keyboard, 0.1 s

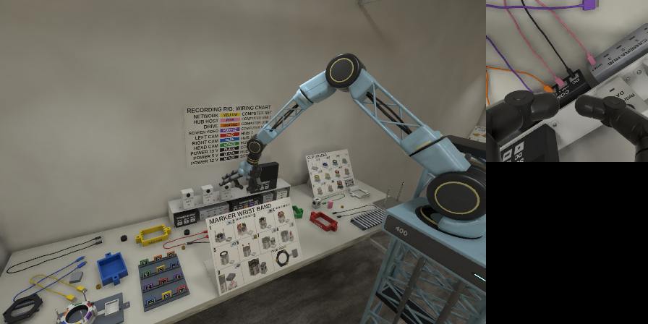R 37 615 1088, -17 97 15, -97 -19 16, 14, tips 0 -20 158, 30 124 157, 0 18 160, -30 125 157. Base. Camera 1636, 2 39 92, 100 -5 0

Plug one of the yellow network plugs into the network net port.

> a10 r4 s14 e6
